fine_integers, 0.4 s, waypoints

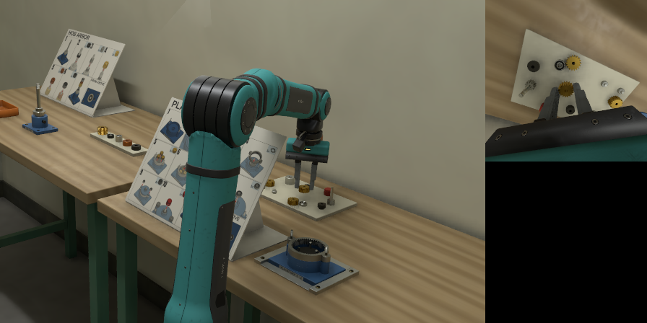R 561 -369 54, 0 0 -100, 37 93 0, 29. Base. Camera -1027 165 696, 92 -21 -33, -20 -98 5
56129,-36858,5420,-5924,-30849,-43,2852,0,0,0

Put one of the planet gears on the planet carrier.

52276,-36977,10929,-5868,-31336,545,2245,3,-17,4
